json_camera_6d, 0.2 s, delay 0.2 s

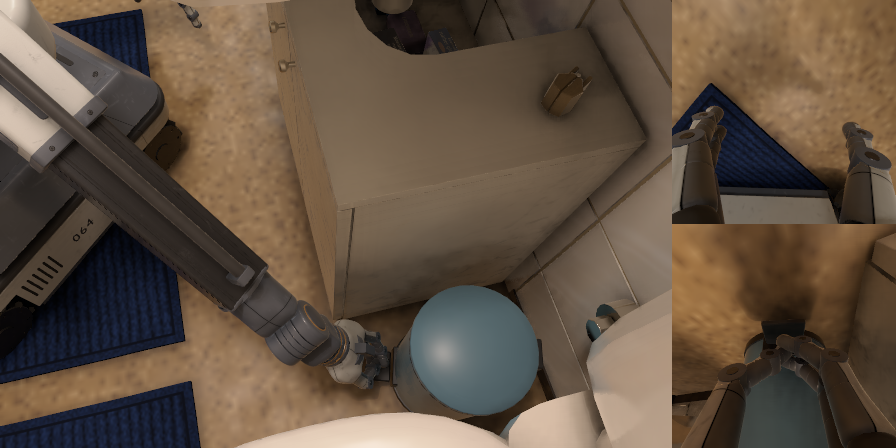R 67 232 894, 49 37 79, 7 -92 39, 0, tips 0 0 142, 12 0 144, -12 1 145. L -357 -461 1133, -1 39 92, 85 48 -19, 126, tips 0 75 145, 12 -74 147, -12 -74 147. Camera 976, 1 -39 -92
{"right": {"position": [0.067, 0.232, 0.894], "rotation": [-0.870, 0.134, 0.474, 0.069, -0.920, 0.386], "gripper": 0.000, "thumb": [0.000, 0.000, 0.142], "index": [0.012, 0.000, 0.144], "middle": [-0.012, 0.001, 0.145]}, "left": {"position": [-0.357, -0.461, 1.133], "rotation": [0.522, -0.782, 0.342, 0.853, 0.485, -0.193], "gripper": 0.126, "thumb": [0.000, 0.075, 0.145], "index": [0.012, -0.074, 0.147], "middle": [-0.012, -0.074, 0.147]}}

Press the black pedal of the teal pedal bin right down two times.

{"right": {"position": [0.067, 0.239, 0.911], "rotation": [-0.870, 0.134, 0.474, 0.069, -0.920, 0.386], "gripper": 0.000, "thumb": [0.000, 0.021, 0.128], "index": [0.012, -0.017, 0.134], "middle": [-0.012, -0.017, 0.134]}, "left": {"position": [-0.357, -0.460, 1.133], "rotation": [0.522, -0.782, 0.342, 0.853, 0.485, -0.194], "gripper": 0.126, "thumb": [0.000, 0.075, 0.145], "index": [0.012, -0.074, 0.147], "middle": [-0.012, -0.074, 0.147]}}
